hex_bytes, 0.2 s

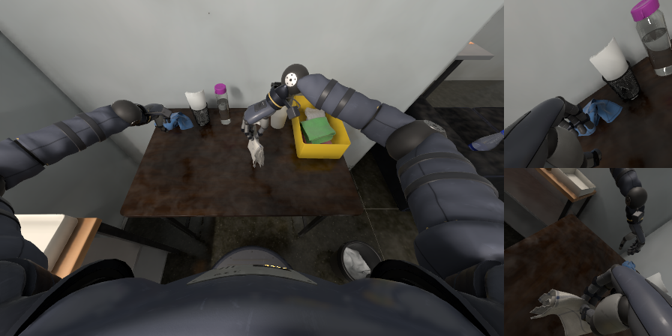R 12 447 420, 0 100 0, -100 0 -7, 0, tips 15 43 121, 21 57 124, 4 59 124, -13 55 122, -27 57 109. L -358 497 531, -2 98 17, 8 18 -98, 32, tips 15 -24 124, 21 -70 126, 4 -70 125, -13 -71 122, -28 -72 109. Base. Head 0 57. Camera 1300, 0 84 54, 100 0 0

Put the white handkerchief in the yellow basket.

7EB7AA7957F78008C9FFF800800800800800800800800800800800800800800800800800800800800800AAF800800800800800800800800800800800800800800800800800800800800
